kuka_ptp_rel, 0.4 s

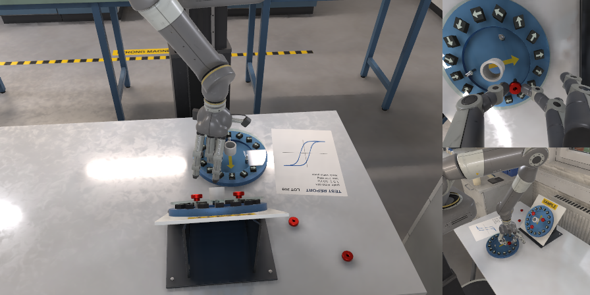R joints 38 74 26 129 60 -40 -38, 364 -32 798, 2 -2 -100, 89 -45 3, 21, tips 0 -26 176, 30 96 176, 0 19 178, -30 94 177. Torso joints 962. Base. Camera 1176 -184 1600, -71 15 -69, 20 98 1

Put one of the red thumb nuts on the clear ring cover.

PTP_REL {A1 -0.08, A2 0.13, A3 0.02, A4 -0.02, A5 0.03, A6 -0.35, A7 0.47}
GRIP(26.2)
SET_thumb({thumb_x 0.0, thumb_y -10.2, thumb_z 2.1})
SET_middle({middle_x 0.0, middle_y 12.5, middle_z 4.0})
